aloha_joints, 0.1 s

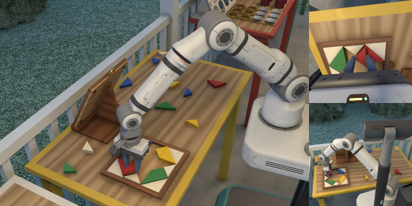R joints -40 46 91 0 43 -43, 519 379 55, 0 0 -100, 99 -13 0, 33. Torso joints 505. Base. Camera 142 1140 960, 29 -75 -60, -94 -35 -1
[-0.692, 0.809, 1.585, -0.005, 0.748, -0.743, 0.30, 0.505, 0.000, 0.000, 0.000]

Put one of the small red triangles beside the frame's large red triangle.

[-0.690, 0.813, 1.587, -0.002, 0.742, -0.748, 0.27, 0.505, 0.000, 0.000, 0.000]
